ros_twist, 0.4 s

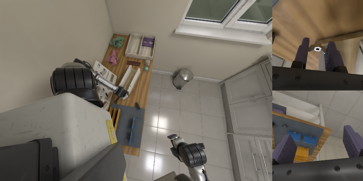R 357 -130 1190, 0 0 -100, 0 -100 0, 94. L 174 356 922, 19 6 -98, -28 96 0, 33. Base. Head 70 69. Camera 179 52 1807, 12 34 -93, 94 -34 0

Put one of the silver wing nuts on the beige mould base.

right_twist: {linear: {x: 0.000, y: 0.000, z: 0.000}, angular: {x: 0.00, y: 0.00, z: 0.00}}
right_gripper: {position: 0.094}
left_twist: {linear: {x: 0.041, y: 0.092, z: 0.167}, angular: {x: 0.00, y: 0.00, z: 0.00}}
left_gripper: {position: 0.001}
cmd_vel: {linear: {x: 0.000, y: 0.000}, angular: {z: 0.000}}
head: {pan: 0.00, tilt: 0.00}
